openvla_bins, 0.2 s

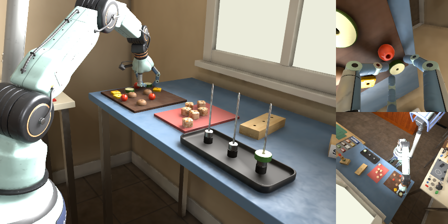R -99 -124 1416, 9 74 66, 31 -65 69, 45, tips 0 -16 133, 33 19 147, -33 18 146. Base. Camera 405, 3 -94 -35

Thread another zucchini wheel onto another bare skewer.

128 128 128 128 128 128 72 128 128 128 125 127 128 130 127 129 128 128 128
